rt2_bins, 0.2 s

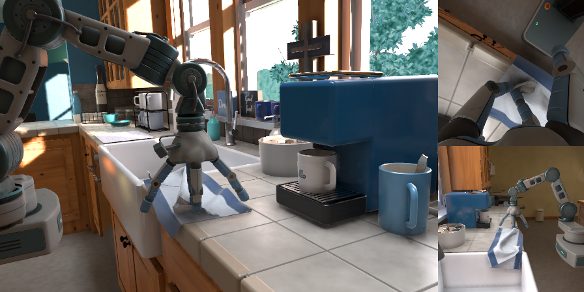R 441 -241 33, 0 1 -100, 25 97 1, 0, tips 0 -6 159, 107 0 151, 0 12 159, -107 0 151. Camera 174 -940 285, 42 89 -17, 90 -43 -5

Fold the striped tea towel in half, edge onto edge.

0 124 125 127 128 128 146 255 128 128 128 128 128 128 128 128 128 128 128 128
